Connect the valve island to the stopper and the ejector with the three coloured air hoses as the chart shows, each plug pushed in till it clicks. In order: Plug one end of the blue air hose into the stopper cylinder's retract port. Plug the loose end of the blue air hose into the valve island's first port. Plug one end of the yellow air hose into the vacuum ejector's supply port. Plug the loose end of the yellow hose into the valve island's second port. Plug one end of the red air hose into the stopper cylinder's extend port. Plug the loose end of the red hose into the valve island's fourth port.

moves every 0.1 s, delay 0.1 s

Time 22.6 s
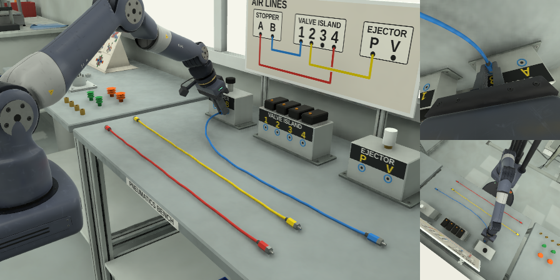C523 R511613582539588528442500581014e447523503

R499499498
R499499498
R499499498
hold
R499499498500500500514
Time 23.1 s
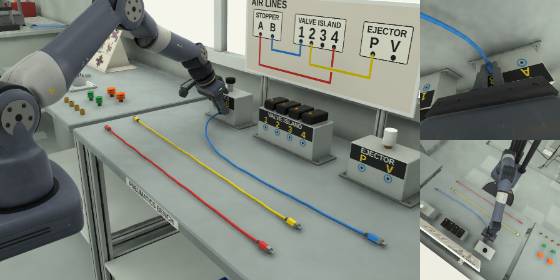C523 R511613582540587529442500581014e447522503

R499499498500500500510
hold
hold
R500499499500500500510
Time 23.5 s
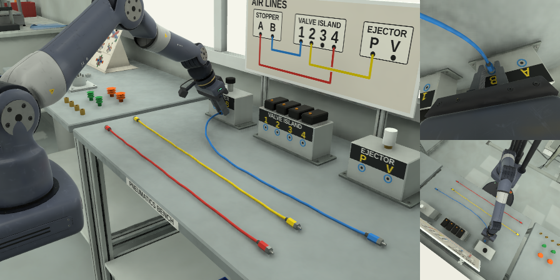C523 R510613582540587529442500581024e447522503

R498492495
R495483490
R497477478500502500500
R502478464500506500500
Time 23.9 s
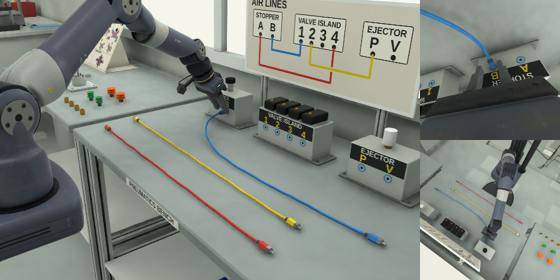C523 R509609579540587529442500581034e446518501

R508483455500509500500
R513488450500512500500
R516492449500513500500
R518495449500513500500
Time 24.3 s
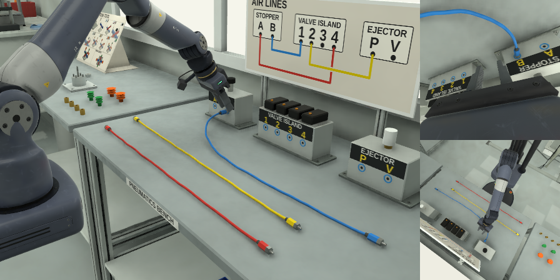C523 R514602559545587523455500589034e445505491

R519497449500513500500
R520498451500512500500
R520498450499513500500
R520498450499513500500
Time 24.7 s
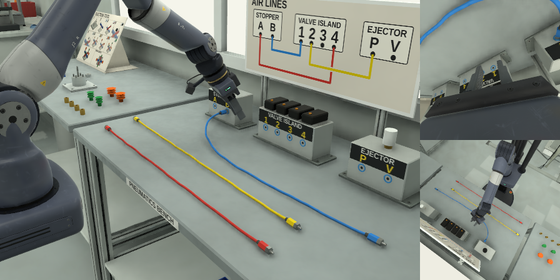C523 R523601538548587514473499596034e448499482

R520499450500513500500
R522500450500513500500
R522501450500513500500
R522501452500512500500
